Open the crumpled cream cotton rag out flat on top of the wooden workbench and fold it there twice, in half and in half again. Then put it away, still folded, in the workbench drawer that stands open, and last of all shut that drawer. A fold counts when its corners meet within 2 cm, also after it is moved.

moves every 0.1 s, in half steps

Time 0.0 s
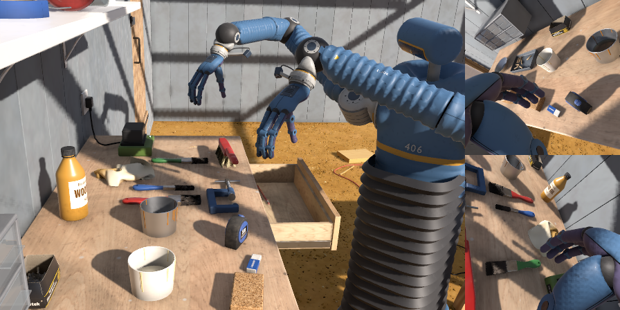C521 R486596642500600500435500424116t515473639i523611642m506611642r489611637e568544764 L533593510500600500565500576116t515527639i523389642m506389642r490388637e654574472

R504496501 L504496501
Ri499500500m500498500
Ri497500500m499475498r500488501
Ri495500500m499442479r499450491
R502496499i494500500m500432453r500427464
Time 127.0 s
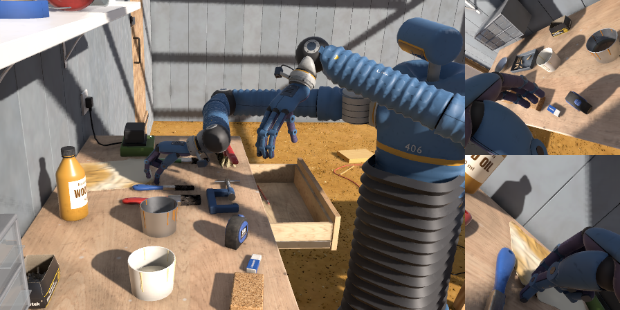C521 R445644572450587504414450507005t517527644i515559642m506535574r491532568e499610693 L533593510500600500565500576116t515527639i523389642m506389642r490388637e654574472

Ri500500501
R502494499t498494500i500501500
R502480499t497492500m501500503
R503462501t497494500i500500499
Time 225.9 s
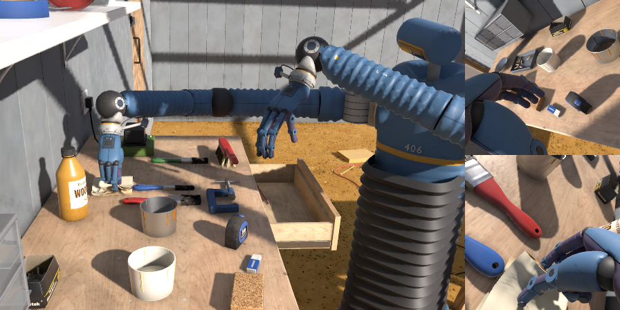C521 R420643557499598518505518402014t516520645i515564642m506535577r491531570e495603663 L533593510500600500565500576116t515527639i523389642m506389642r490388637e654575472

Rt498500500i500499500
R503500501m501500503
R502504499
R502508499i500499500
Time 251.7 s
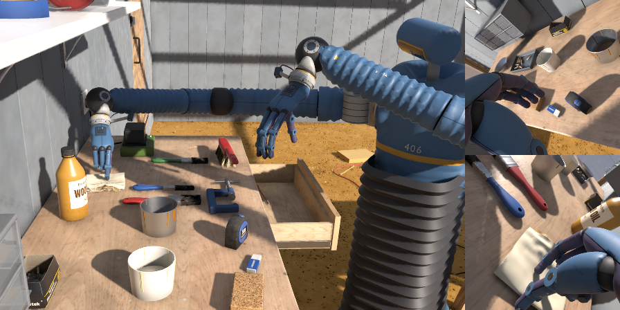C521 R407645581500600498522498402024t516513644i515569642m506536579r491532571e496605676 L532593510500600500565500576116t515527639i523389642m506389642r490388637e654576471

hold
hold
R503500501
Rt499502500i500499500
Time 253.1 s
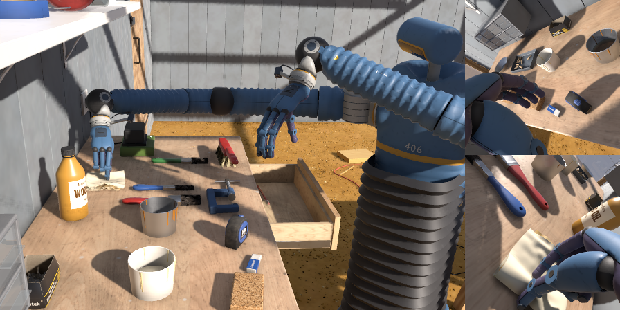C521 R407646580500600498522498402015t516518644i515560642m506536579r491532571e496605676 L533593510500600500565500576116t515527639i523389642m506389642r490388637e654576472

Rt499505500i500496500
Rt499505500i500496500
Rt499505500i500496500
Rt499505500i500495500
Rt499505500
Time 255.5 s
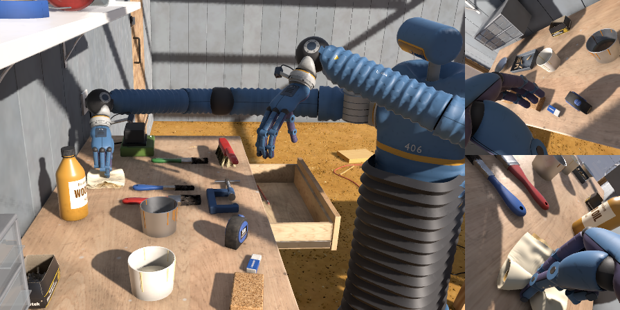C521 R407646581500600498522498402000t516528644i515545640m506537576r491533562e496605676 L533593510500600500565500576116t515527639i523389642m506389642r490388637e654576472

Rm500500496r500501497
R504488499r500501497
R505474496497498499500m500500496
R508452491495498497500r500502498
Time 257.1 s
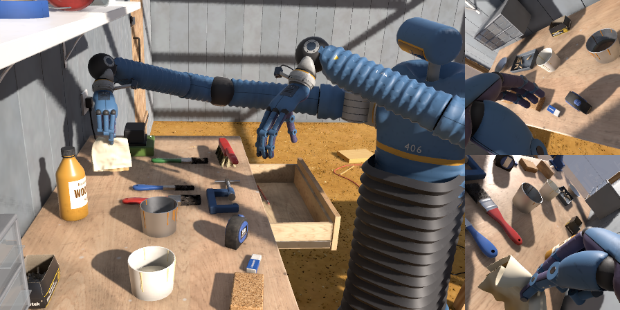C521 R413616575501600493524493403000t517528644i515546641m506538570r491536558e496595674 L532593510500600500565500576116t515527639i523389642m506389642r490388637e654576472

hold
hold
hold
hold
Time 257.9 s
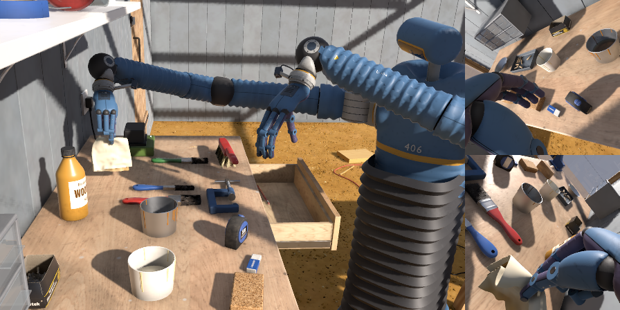C521 R413616575501600493524493403000t517528644i515546641m506538570r491536558e496595674 L533593510500600500565500576116t515527639i523389642m506389642r490388637e654576472

hold
hold
hold
hold
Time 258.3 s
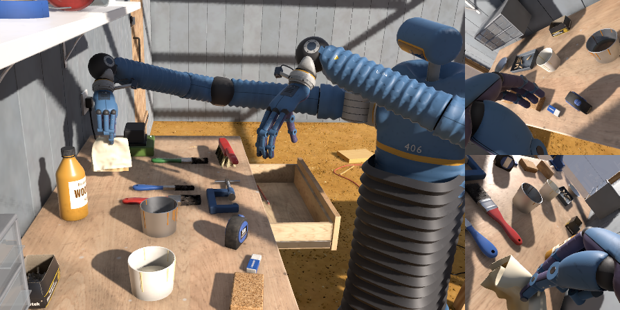C521 R413616575501600493524493403000t517528644i515546641m506538570r491536558e496595674 L533593510500600500565500576116t515527639i523389642m506389642r490388637e654576472

hold
hold
hold
hold
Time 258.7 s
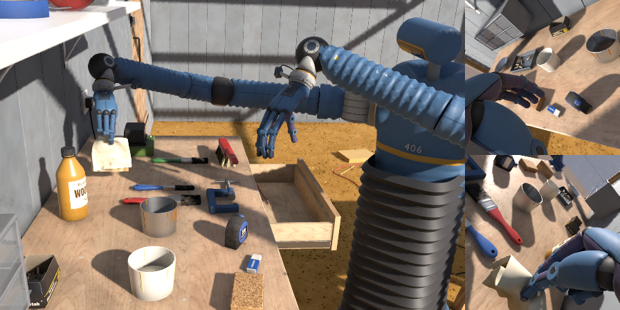C521 R413616575501600493524493403000t517528644i515546641m506538570r491536558e496595674 L533593510500600500565500576116t515527639i523389642m506389642r490388637e654576472

hold
hold
R521488501500498500500
R543478503
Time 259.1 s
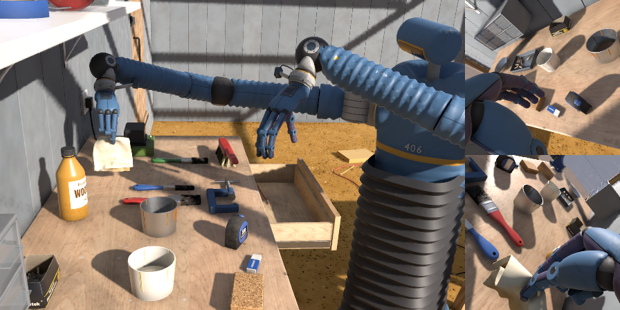C521 R415615575501600493525493403000t517528644i515546641m506538570r491536558e496595675 L532593510500600500565500576116t515527639i523389642m506389642r490388637e654576472

R571466506500496500500
R592456510502494499500
R604452509502494499500e512496557
R607452507502494499500
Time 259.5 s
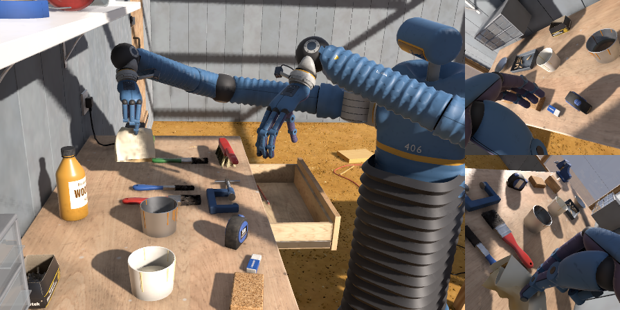C521 R434607577501600494528494404000t517528644i515546641m506538570r491536558e498594688 L533593510500600500565500576116t515527639i523389642m506389642r490388637e654576471

R607456507502494499500
R609460507499494498500
R611470504499496498500
R614480501
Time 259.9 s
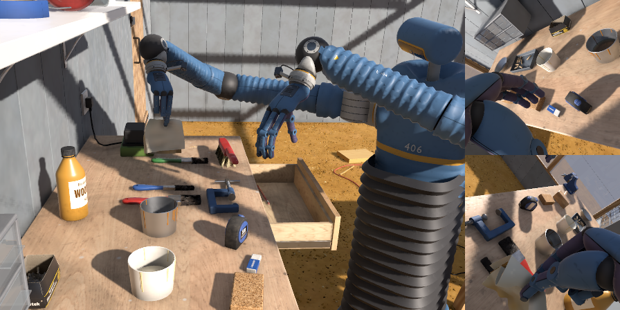C521 R457600578501600495531495405000t517528644i515546641m506538570r491536558e501594699 L533593510500600500565500576116t515527639i523389642m506389642r490388637e654576472

R617488498499498498500e513502540
R617490498499498498500e511496534
R617490498m500499497
R615490498499498498500
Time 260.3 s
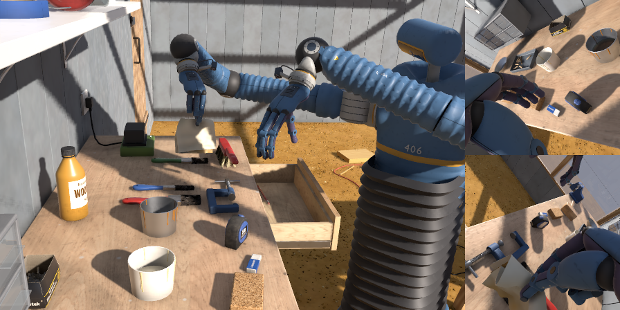C521 R481599578501600495532495405000t517528644i515546641m506538569r491536558e504594708 L533593510500600500565500576116t515527639i523389642m506389642r490388637e654576471

R615490498499496498500
R616492500
R615494498
R615496498501498497500e504496513
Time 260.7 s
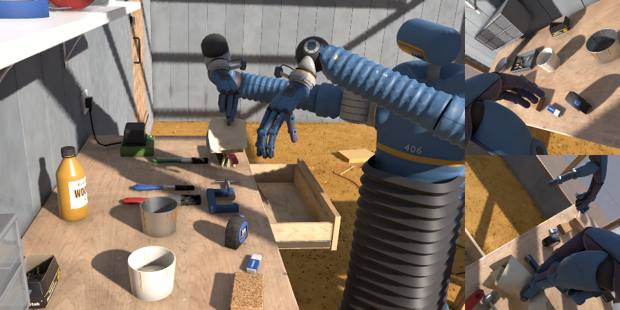C521 R505599578501600495534495406000t517528644i515546641m506538569r491536558e506594712 L533593510500600500565500576116t515527639i523389642m506389642r490388637e653576472

R611510500
R604526504
R599546508
R597554508
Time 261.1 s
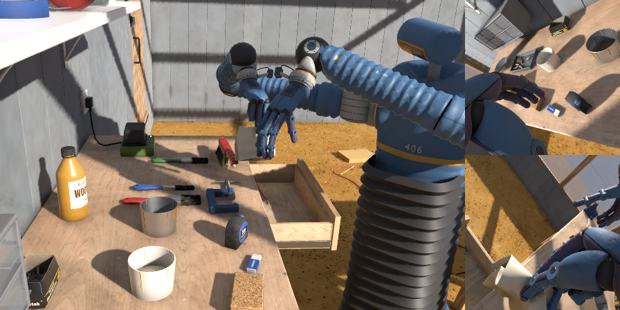C521 R526606579502600495534495406000t517528644i515546641m506538569r491536558e507595716 L533593510500600500565500576116t515527639i523389642m506389642r490388637e654576472

R597558508
R595558509
R593560508
R587560508
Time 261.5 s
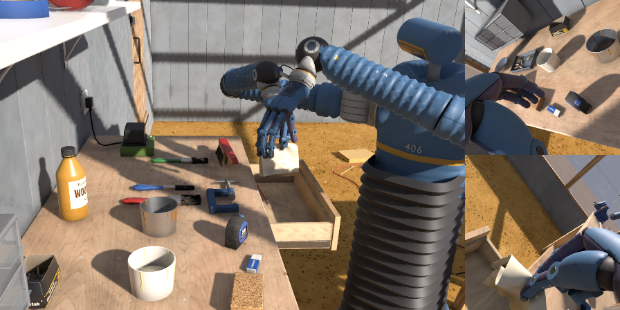C521 R546620581502600495534495406000t517528644i515546641m506538569r491536558e508597719 L533593510500600500565500576116t515527639i523389642m506389642r490388637e654576472

R567568506
R543576503e505510509
R521584501
R509586501
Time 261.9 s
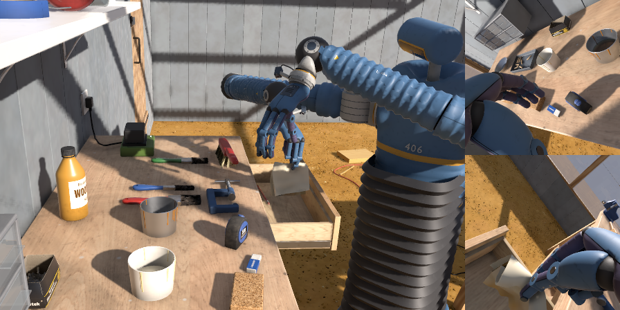C521 R554637581502600495534495406000t517528644i515546641m506538569r491536558e509599721 L533593510500600500565500576116t515527639i523389642m506389642r490388637e653576472

R503590501
R502590499
R503584501
R502578506
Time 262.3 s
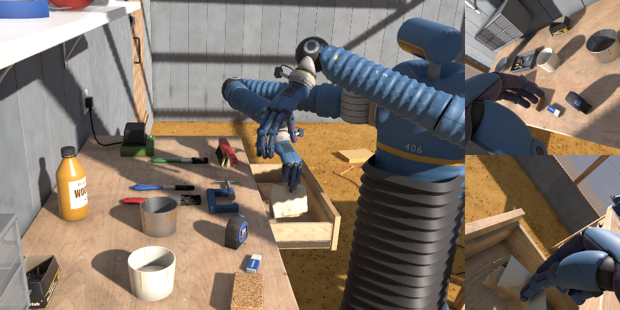C521 R554656582502600495534495406000t517528644i515546641m506538569r491536558e510604722 L533593510500600500565500576116t515527639i523389642m506389642r490388637e654576472

R499568511
R497558516
R492544526
R488536535
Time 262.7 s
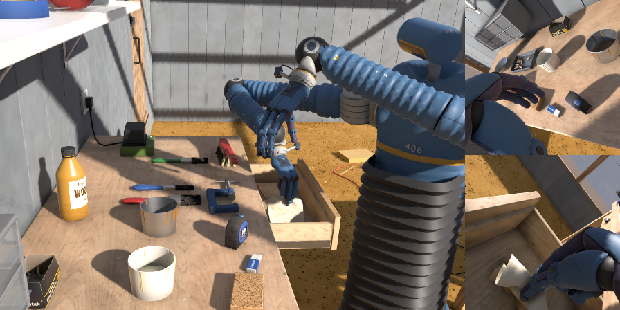C521 R552669586502600495534495406000t517528644i515546641m506538569r491536558e513606727 L532593510500600500565500576116t515527639i523389642m506389642r490388637e654576472

R488530540501500502500
R488528542503500501500
R488530542505500503500
R488532540505500503500
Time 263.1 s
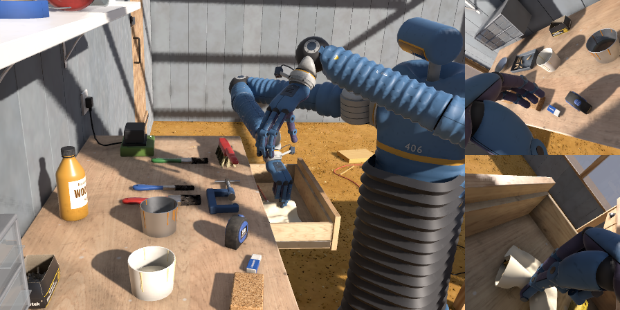C521 R549676595501600497534497406000t517528644i515546641m506538569r491536558e518604735 L533593510500600500565500576116t515527639i523389642m506389642r490388637e654576472

R488530535505500503500
R490526533505500503500
R491524532505500503500
R493522530504500501500
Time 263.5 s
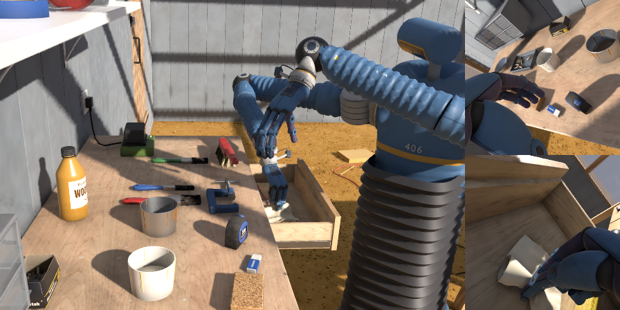C521 R546682602500600500534501406000t517528644i515546641m506538569r491536558e522603740 L533593510500600500565500576116t515527639i523389642m506389642r490388637e654576472

R495514523
R498508513
R500502506501500502500
hold
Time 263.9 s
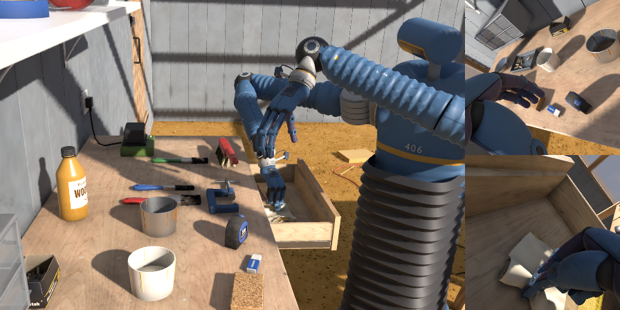C521 R545685605499600501534501406000t517528644i515546641m506538569r491536558e524602743 L533593510500600500565500576116t515527639i523389642m506389642r490388637e654576472

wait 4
R501496502
hold
hold
R502498499
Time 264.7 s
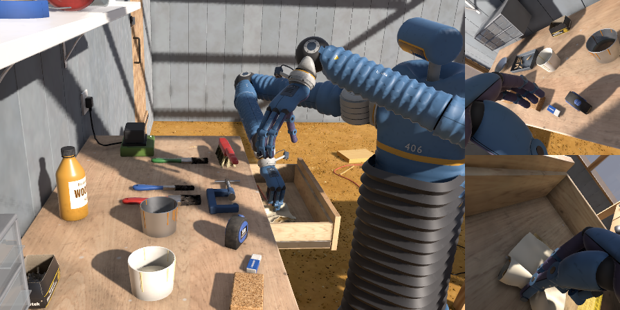C521 R545684605499600501534501406000t517528644i515546641m506538569r491536558e524602743 L533593510500600500565500576116t515527639i523389642m506389642r490388637e654576472

hold
Ri505475486
R503496501t500524498i503483491m500498500r500498503
R501496504t499511500i501497498m500497504r500496508
R502496506t498499500i499510501m500497509r500498507
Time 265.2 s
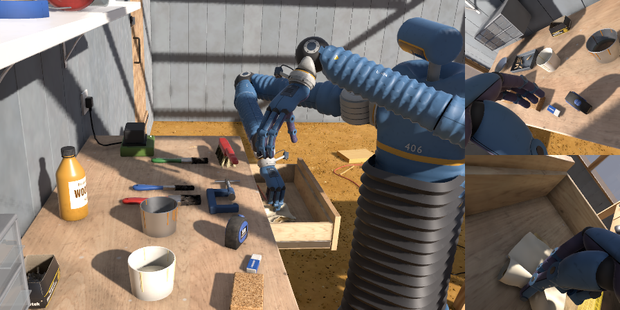C521 R545685605499600501534501406000t517529645i516547641m506537570r491534561e524602743 L533593510500600500565500576116t515527639i523389642m506389642r490388637e654576472

R502496506t498500499i499508501r500497509
R499496504t498495499i499511501m500499506r500499506
R499496504t498497500i500505501m500499505
R500496506t498495500i499505500
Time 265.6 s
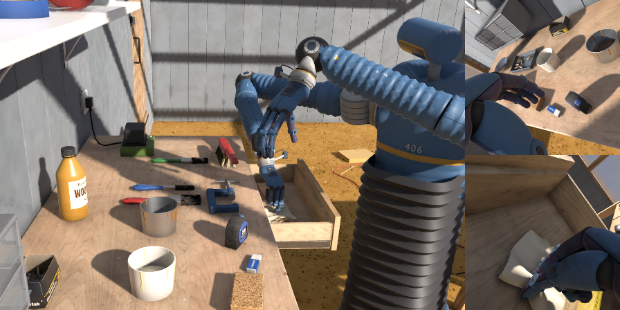C521 R544685606499600501534501406005t516526644i515558642m506535577r491532570e525601744 L533593510500600500565500576116t515527639i523389642m506389642r490388637e654576472

R502494506t499498500i500501500m500500503
R501482504t499496500i500504500m500500503
R502466499t499494500i500506500
R502444493i500505500
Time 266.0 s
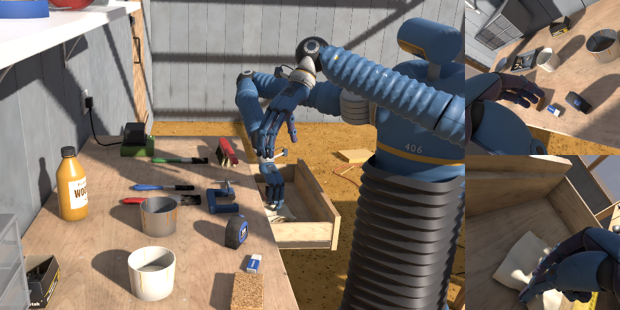C521 R544681607499600501534501406011t516522645i515562642m506534578r491532570e526600746 L533593510500600500565500576116t515527639i523389642m506389642r490388637e654576472

R501428485500502500500
R499422471499506498500
R496426461497506499500
R497444465498506501500
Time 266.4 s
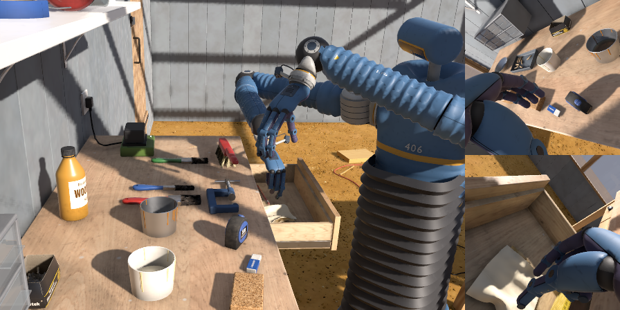C521 R543666602500600500532500405015t516519645i515565642m506533579r491532570e524600743 L533593510500600500565500576116t515527639i523389642m506389642r490388637e654576472

R498462475498504501500
R503480489
hold
R502496499
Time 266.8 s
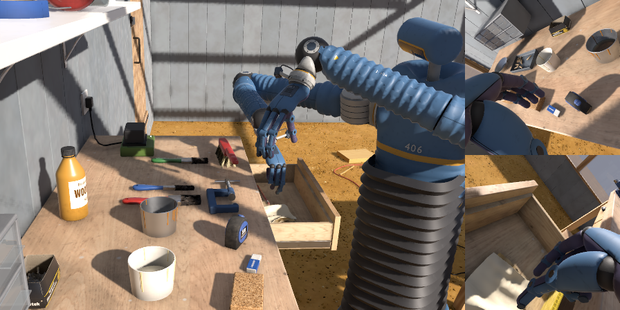C521 R543662598500600500530500405015t516519645i515565642m506533579r491532570e522601741 L532593510500600500565500576116t515527639i523389642m506389642r490388637e653576472

Rt499499499m500501502
R502498499
hold
hold
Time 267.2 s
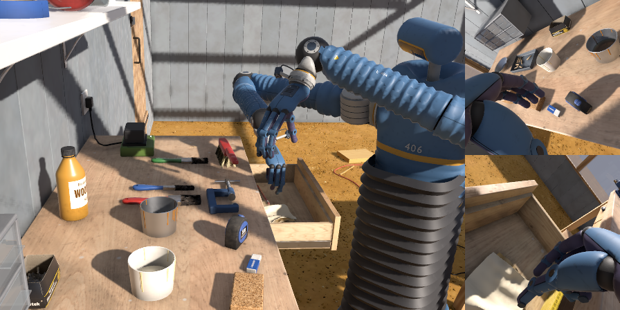C521 R543662598500600500530500405014t516521644i515565642m506534580r491532570e522601741 L533593510500600500565500576116t515527639i523389642m506389642r490388637e654576472

R504498501
hold
hold
hold
L508502504500506500500t500497501i500504500m500504500r500503500
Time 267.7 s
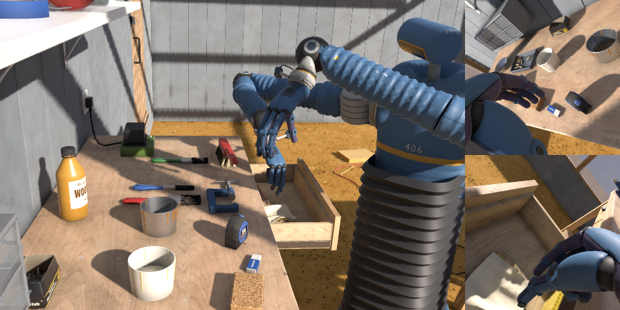C521 R543662598500600500530500405014t516521644i515565642m506534580r491532570e522601741 L533593510500600500565500576116t515527639i523389642m506389642r490388637e654576472

L515508508500514500500t500494502i500507500m500507500r500507500
L523518513499524503500t500491502i500510500m500510500r500510500
R502496499 L529524518499532503500t500490501i500510500m500510500r500511500
L530530522501536502500t500491503i500510500m500511500r500511500
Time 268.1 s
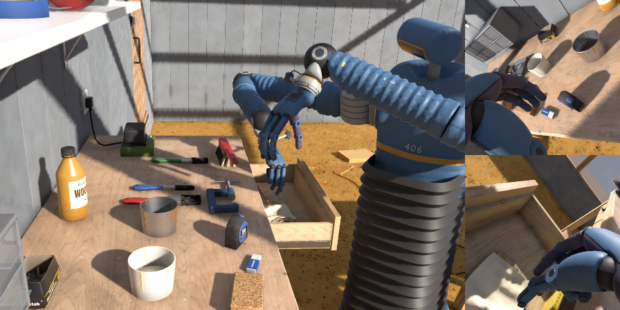C521 R543662598500600500530500405014t516521644i515565642m506534580r491532570e522601741 L536597512499600499576501565103t515517641i523400642m506399642r490399637e658580468

L531530524500536500500t500492501i500511500m500511500r500511500
L531530524498536501500t500489500i500511500m500511500r500511500e529534480
L531530524501538502500t500488500i500511500m500511500r500511500e528532483
L532530521501538502500t499495499i500511500m500511500r500511500e530538482
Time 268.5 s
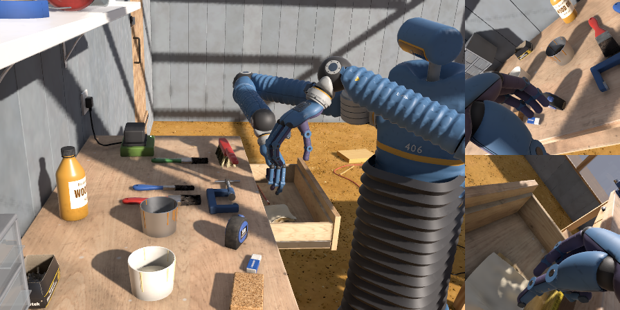C521 R543662598500600500530500405014t516521644i515565642m506534580r491532570e522601741 L542604518498600499591502541076t515504642i523413642m506413642r490413637e665587463

L532530521501536502500t499496500i500511500m500511500r500511500
L532530521500536500500t500496498i500511500m500511500r500510500
Rm500500502 L532530521500536500500t501493499i500511500m500511500r500510500
L530530522501538502500t500494501i500511500m500511500r500511500
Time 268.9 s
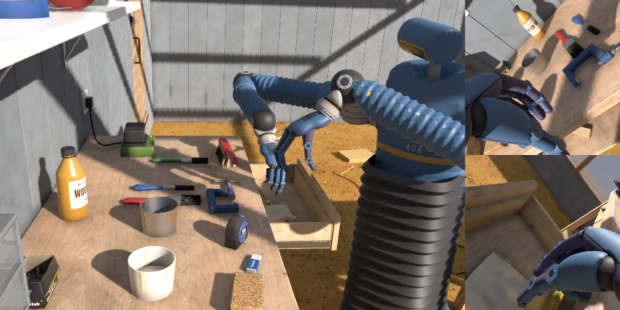C521 R543662598500600500530500405014t516521644i515565642m506534580r491532570e522601741 L548611522497600498599503515058t515500643i523428642m506427642r490426637e671596460

L531530524501538502500t500492501i500511500m500511500r500511500
L532530521501536502500t500490501i500511500m500511500r500511500
Rm500501501 L533530523498536501500t500489501i500511500m500511500r500511500
L532530521498536501500t500489501i500505500m500505500r500505500
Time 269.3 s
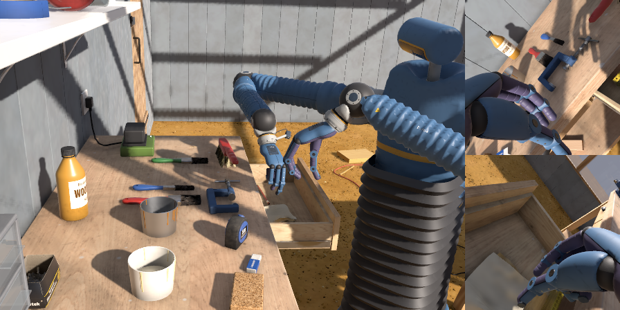C521 R543662598500600500530500405014t516521644i515565642m506534580r491532570e522601741 L554619527496600499599504488033t515490644i523442642m506441642r490440638e677604458

L530530522501538502500t500489501i500505500m500505500r500505500e521534493
L528532522501538502500t500488500i500503500m500503500r500503500
L530534522500536500500t500489500
L528534522498536501500t500501500r500502500
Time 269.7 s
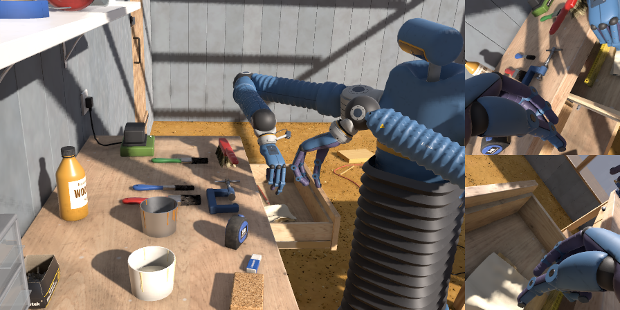C521 R543662598500600500530500405014t516521644i515565642m506535580r491532570e522601741 L560626532495600499592505461014t515476645i523447642m506447642r490445638e681611457

L524538524497536503500t500494500i499505498m500503499
L523542524497538503500t500499500i500501500m500501500
L521544525497538503500t500496499i500499500m500499500
L521542525497536503500t500500499i500498501m500499501
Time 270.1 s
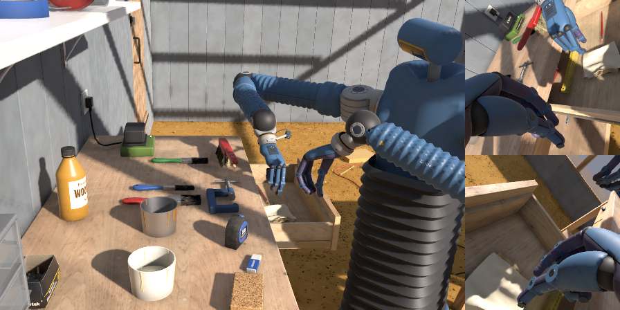C521 R543662598500600500530500405014t516521644i515565642m506535580r491532570e522601741 L564635537492600498578505437010t515473645i523448642m506448642r490446638e683619457

L521542525497536503500t500491500i499504498m500502499
L520544523497536505500t500499500i500499500m501500500
L522544522497536503500t500499500m500499500e499536509
L522542522497536503500i501497501e498530507
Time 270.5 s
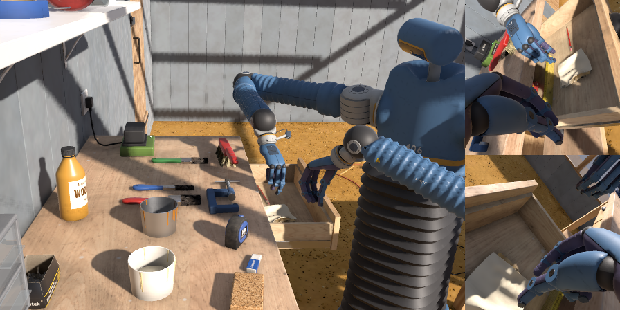C521 R543662598500600500530500405014t516521644i515565642m506535580r491532570e522601741 L568645542489599498558505419007t515469644i523448642m506448642r490446638e684627458

L520538523497534503500e496528508
L516532518499528503500e494526508
L512520511499518503500
L508508506498508501500
